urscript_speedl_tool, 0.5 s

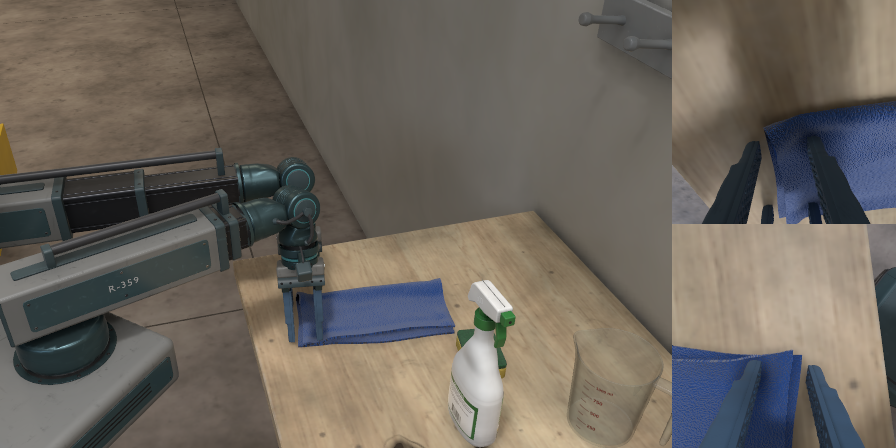R -61 863 938, 5 96 -27, -100 3 -6, 38. L -68 861 1032, 4 96 -29, 100 -2 8, 39. Camera 880, 0 56 83, 100 1 0

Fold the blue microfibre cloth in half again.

speedl(in_tool([0.000, -0.003, 0.000, -0.01, 0.00, 0.00]), a=5) # right
rq_move(172) # right
speedl(in_tool([0.000, 0.002, 0.001, 0.01, 0.00, 0.00]), a=5) # left
rq_move(172) # left
